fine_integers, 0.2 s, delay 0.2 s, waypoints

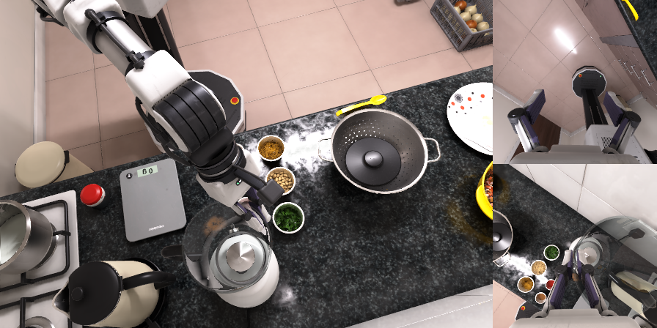R 751 -543 355, 48 -15 -86, -15 -98 9, 7. L 564 247 430, 0 0 -100, 0 -100 0, 96. Camera 829 -641 872, -25 31 -92, 86 50 -7
75130,-54273,35515,29116,-1905,7628,697,56432,24676,42973,-31394,-2,38,9600

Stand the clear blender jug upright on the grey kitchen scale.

75048,-54138,36703,28975,-1752,7798,0,56397,24741,42962,-31406,-5,17,9600
